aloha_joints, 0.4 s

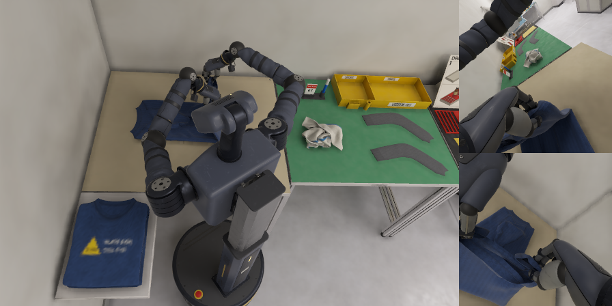R joints 76 62 -72 84 104 -62 -35, 592 -321 197, 2 3 -100, 63 78 4, 0, tips 16 41 123, 22 57 125, 4 55 125, -12 51 122, -28 52 110. L joints 65 -16 -54 66 76 -91 -49, 438 -217 198, 0 0 -100, 48 88 0, 2, tips 15 -42 122, 21 -59 125, 4 -60 125, -12 -56 122, -28 -56 109. Torso joints 719. Base. Camera -375 408 1338, 41 -39 -82, -60 -80 9
[1.138, -0.276, -0.935, 1.144, 1.329, -1.583, -0.851, 0.02, 0.015, -0.042, 0.122, 0.021, -0.059, 0.125, 0.004, -0.060, 0.125, -0.012, -0.056, 0.122, -0.028, -0.056, 0.109, 1.326, 1.085, -1.254, 1.473, 1.815, -1.075, -0.607, 0.00, 0.016, 0.041, 0.123, 0.022, 0.057, 0.125, 0.004, 0.055, 0.125, -0.012, 0.051, 0.122, -0.028, 0.052, 0.110, 0.719, 0.000, 0.000, 0.000]

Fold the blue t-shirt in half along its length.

[1.178, -0.226, -0.972, 1.148, 1.405, -1.561, -0.861, 0.00, 0.018, -0.057, 0.116, 0.021, -0.046, 0.121, 0.004, -0.054, 0.123, -0.012, -0.054, 0.121, -0.028, -0.055, 0.109, 1.343, 1.043, -1.259, 1.453, 1.796, -1.079, -0.580, 0.00, 0.017, 0.059, 0.115, 0.020, 0.045, 0.121, 0.004, 0.050, 0.122, -0.012, 0.051, 0.122, -0.028, 0.052, 0.110, 0.720, 0.000, 0.000, 0.000]
